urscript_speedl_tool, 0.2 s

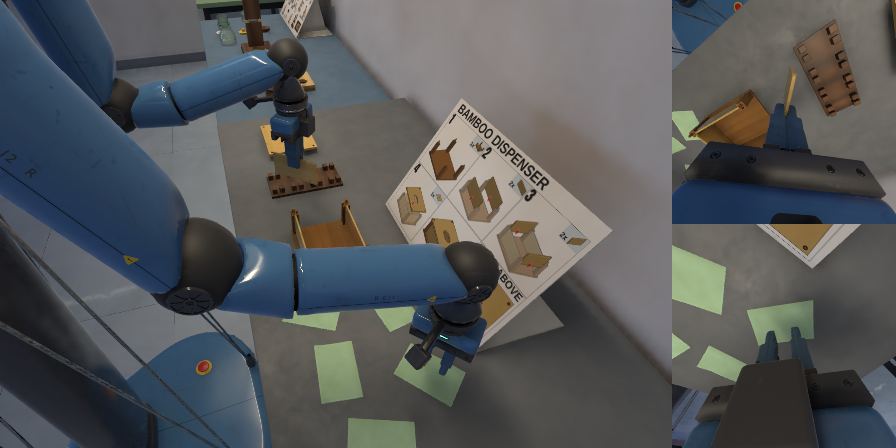R 163 607 317, 0 100 0, 86 0 -51, 22. L -91 513 743, -1 100 0, 43 0 90, 4. Base. Camera 657, 0 69 72, 100 0 0

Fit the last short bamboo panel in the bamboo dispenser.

speedl(in_tool([0.000, 0.000, 0.000, 0.00, 0.00, 0.00]), a=5) # right
rq_move(197) # right
speedl(in_tool([-0.078, -0.039, -0.008, -0.02, -0.03, -0.66]), a=5) # left
rq_move(255) # left
set_base([0.000, 0.000, 0.00])
